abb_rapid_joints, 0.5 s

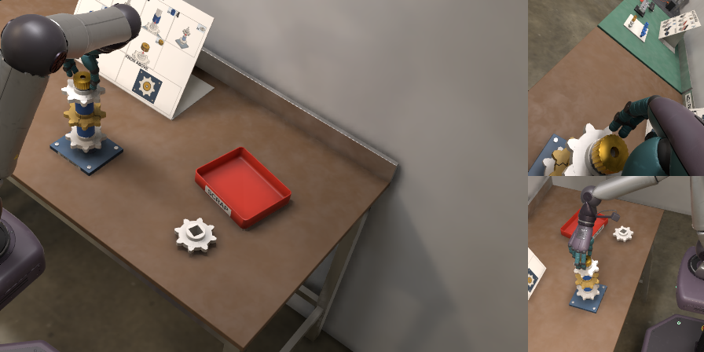R joints 21 26 32 94 27 58 -90, 505 139 241, -1 0 -100, 10 100 0, 54, tips 15 12 124, 24 81 125, 7 82 125, -10 40 66, -22 39 60. Torso joints 692. Camera -409 -765 1320, 63 28 -73, 54 -83 15
MoveAbsJ [21.1,26.2,31.9,93.8,26.8,58.0,-90.5], vmax, fine, tool0;
g_MoveTo 54.2;
Set_thumb [15.3,12.2,124.4];
Set_index [23.9,81.4,125.4];
Set_middle [6.6,81.6,125.2];
Set_ring [-9.9,39.9,66.2];
Set_little [-21.5,39.4,59.6];
Set_torso [692.0];

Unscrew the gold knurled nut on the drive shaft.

MoveAbsJ [7.2,11.0,19.4,111.0,21.8,25.4,-38.3], vmax, fine, tool0;
g_MoveTo 54.3;
Set_thumb [15.3,11.8,124.6];
Set_index [24.1,81.8,125.3];
Set_middle [6.8,82.0,125.7];
Set_ring [-9.9,39.8,66.2];
Set_little [-21.4,39.5,59.6];
